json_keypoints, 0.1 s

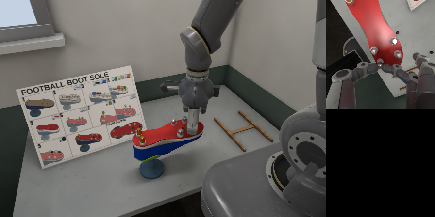R 395 57 192, 0 0 -100, 86 -52 0, 8, tips 0 -18 158, 30 95 176, 0 13 160, -30 95 176. Base. Camera -78 331 656, 76 -28 -59, -36 -93 -2
{"arm": {"points": [394.7, 56.2, 311.7, 383.0, 63.8, 191.7, 407.1, 49.3, 191.7], "thumb": [0.0, -17.9, 157.9], "index": [30.3, 94.5, 176.0], "middle": [0.0, 13.5, 160.1], "ring": [-30.3, 95.3, 175.8]}, "base": [0.0, 0.0, 0.000]}

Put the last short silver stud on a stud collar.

{"arm": {"points": [395.1, 57.6, 307.6, 387.0, 63.1, 187.6, 404.1, 52.9, 187.6], "thumb": [0.0, -12.9, 154.9], "index": [30.3, 95.1, 175.9], "middle": [0.0, 6.0, 156.4], "ring": [-30.3, 95.5, 175.5]}, "base": [0.1, 0.1, 0.000]}
